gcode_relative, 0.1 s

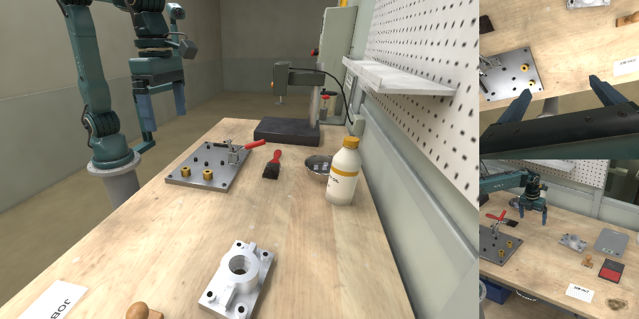R 360 -149 269, 1 -1 -100, 0 -100 1, 107. Camera 653 -563 413, -26 85 -47, 96 29 -2

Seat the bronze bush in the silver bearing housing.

G91 G1 X14.2 Y8.0 Z-5.0 A-0.3 B-2.0 C0.0 S67.2
